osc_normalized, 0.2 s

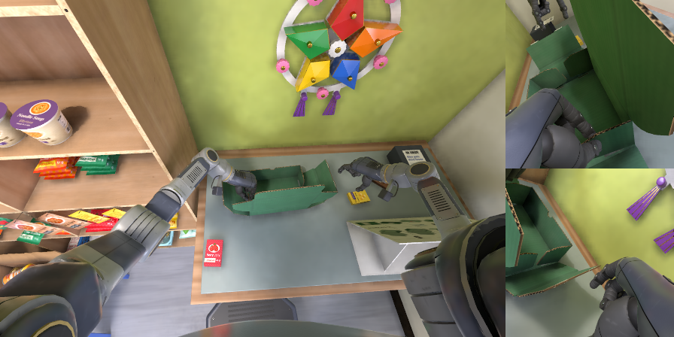R 467 -398 984, 12 11 -99, 82 54 16, 49, tips 15 3 125, 15 91 125, 6 43 74, -10 40 66, -21 39 59. L 467 -29 915, -21 -8 -98, -5 100 -7, 0, tips 16 -41 123, 17 -52 125, 6 -45 63, -10 -42 56, -22 -42 51. Base. Head -6 57. Camera 102 -9 1688, 54 -5 -84, -10 -99 0

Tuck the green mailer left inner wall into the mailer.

[0.007, 0.009, -0.079, 0.038, 0.082, 0.041, -0.02, 0.000, 0.000, 0.000, 0.000, 0.000, 0.000, 0.000, 0.000, 0.000, 0.000, 0.000, 0.000, 0.000, 0.000, 0.000, 0.000, 0.000, 0.000, 0.000, 0.000, 0.000, 1.00, 0.000, 0.000, 0.000, 0.000, 0.000, 0.000, 0.000, 0.000, 0.000, 0.003, -0.007, -0.007, 0.000, 0.000, 0.000, 0.000, 0.000, 0.000, 0.000, 0.000]
